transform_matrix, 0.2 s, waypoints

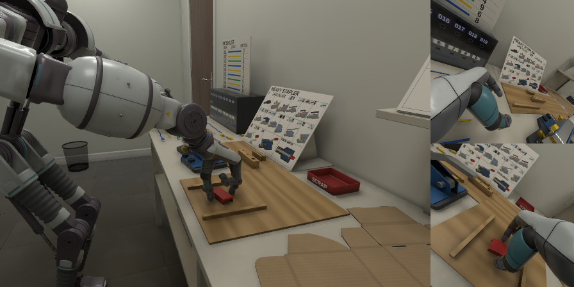R 651 -463 29, 0 1 -100, 94 34 0, 29, tips 21 24 154, 22 92 154, 9 54 93. L 626 165 83, 15 -88 -44, -98 -17 0, 34, tips 21 -20 153, 21 -95 154, 9 -55 93. Camera 534 -1143 385, 14 95 -30, 99 -14 0
right matrix: -0.343 0.939 -0.003 0.651 0.939 0.343 0.005 -0.463 0.006 -0.001 -1.000 0.029; gripper: 0.029; thumb: 0.021 0.024 0.154; index: 0.022 0.092 0.154; middle: 0.009 0.054 0.093
left matrix: 0.080 -0.985 0.154 0.626 -0.438 -0.174 -0.882 0.165 0.896 0.003 -0.445 0.083; gripper: 0.034; thumb: 0.021 -0.020 0.153; index: 0.021 -0.095 0.154; middle: 0.009 -0.055 0.093

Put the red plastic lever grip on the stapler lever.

right gripper: 0.021; thumb: 0.021 0.030 0.153; index: 0.022 0.088 0.154
left matrix: 0.080 -0.985 0.155 0.626 -0.438 -0.174 -0.882 0.165 0.896 0.003 -0.445 0.083; gripper: 0.035; index: 0.021 -0.096 0.154
